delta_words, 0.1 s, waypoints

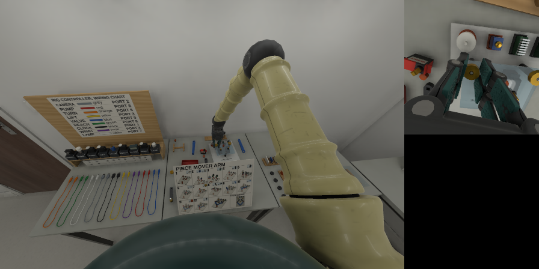R 108 783 678, 0 100 0, 100 0 0, 22. Base. Head -5 45. Camera 854, 0 71 71, 100 0 0

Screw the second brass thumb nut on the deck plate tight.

R left 1 tipaway 0 open 9 B500500500 E500498
